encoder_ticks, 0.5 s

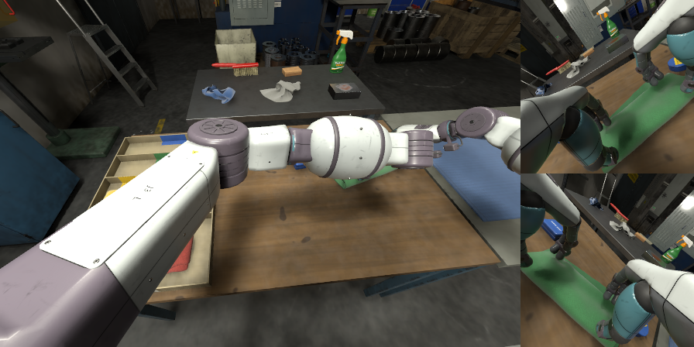R joints 62 80 -49 92 98 -41 -27, 685 -570 869, 4 1 -100, 89 45 4, 43, tips 21 27 153, 30 90 155, 6 90 155. L joints 99 -16 -95 76 36 -93 101, 633 -403 868, 4 0 -100, -99 -12 -4, 44, tips 21 -26 153, 30 -90 155, 6 -90 155. Torso joints 455. Base. Head -6 50. Camera 205 -8 1407, 63 -6 -77, -10 -100 0
2749,2958,1496,3090,3158,1579,1746,43,21,27,153,30,90,155,6,90,155,3178,1865,963,2914,2457,988,3195,44,21,-26,153,30,-90,155,6,-90,155,455,0,0,2048,1983,2622

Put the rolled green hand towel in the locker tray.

2613,3017,1510,3119,3443,1818,1471,59,21,18,153,30,98,155,6,98,155,3112,1832,932,2918,2269,910,3201,56,21,-19,153,30,-96,155,6,-96,155,455,0,0,2048,1983,2622
